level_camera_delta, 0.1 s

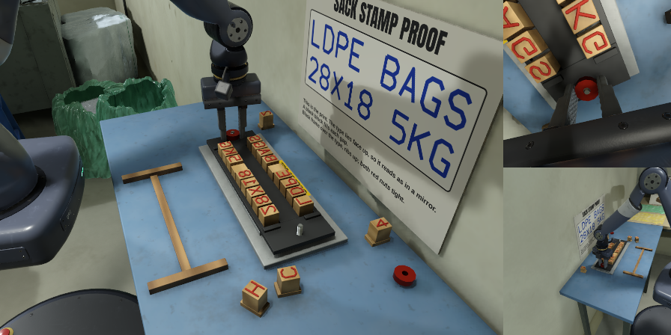R -42 418 702, 0 100 1, -98 0 -20, 28. Camera 460, 0 59 81, 100 1 0

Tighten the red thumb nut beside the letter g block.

R499500499500501500488
